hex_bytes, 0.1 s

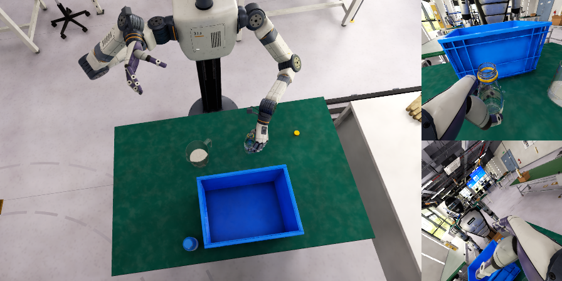R -238 678 525, 75 24 -62, -64 4 -77, 96, tips 15 -12 123, 21 106 124, 4 106 125, -13 107 122, -28 104 102. L 133 1234 496, -49 86 -16, -20 7 98, 47, tips 17 -14 125, 21 -75 126, 3 -78 125, -13 -74 121, -28 -69 109. Camera 1350, -5 92 39, 100 6 0

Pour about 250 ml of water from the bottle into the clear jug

80080080080080080000080080080080080080080080080080080080080080080074E83382380481A7F0A95800800800800800800800800800800800800800800800
